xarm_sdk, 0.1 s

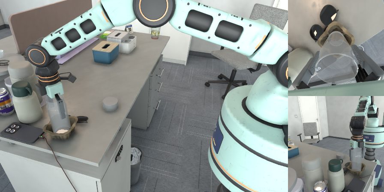R 756 105 118, 0 0 -100, -87 49 0, 80. Camera 295 615 613, 20 -80 -56, -96 -27 5
arm.set_servo_cartesian([756.3, 104.5, 117.5, -179.9, -0.1, -119.5])
arm.set_gripper_position(850)

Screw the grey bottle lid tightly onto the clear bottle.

arm.set_servo_cartesian([756.6, 104.6, 126.9, -179.9, -0.1, -117.5])
